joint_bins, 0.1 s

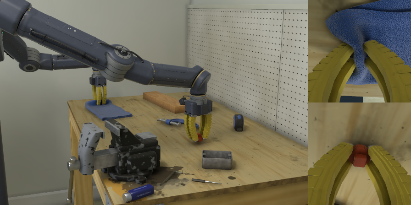R joints 58 20 -48 33 78 -93 -57, 752 -367 22, 3 0 -100, 100 -1 3, 22. L joints 38 33 -36 72 82 -112 53, 633 383 18, 0 0 -100, -1 -100 0, 13. Camera -116 -1592 531, 47 85 -24, 88 -48 -1

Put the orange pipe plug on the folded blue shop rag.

128 130 129 135 130 122 133 38 131 128 125 137 135 117 143 15
